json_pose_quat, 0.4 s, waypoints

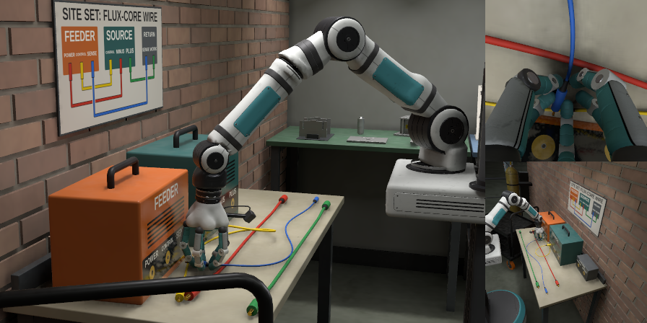R 567 328 816, 6 0 -100, 62 78 4, 26, tips 0 -20 147, 20 -7 147, 13 17 147, -12 18 147, -22 -7 147. Base. Camera 58 1760 1359, 27 -94 -20, -96 -28 1
{"arm": {"position": [0.567, 0.328, 0.816], "rotation": [0.028, 0.328, 0.944, 0.011], "gripper": 0.026, "thumb": [0.000, -0.020, 0.147], "index": [0.020, -0.007, 0.147], "middle": [0.013, 0.017, 0.147], "ring": [-0.012, 0.018, 0.147], "little": [-0.022, -0.007, 0.147]}, "base": [0.000, 0.000, 0.000]}

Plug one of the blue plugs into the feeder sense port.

{"arm": {"position": [0.566, 0.328, 0.815], "gripper": 0.011, "thumb": [0.000, -0.014, 0.144], "index": [0.011, -0.003, 0.143], "middle": [0.007, 0.009, 0.143], "ring": [-0.007, 0.010, 0.143], "little": [-0.012, -0.004, 0.143]}}
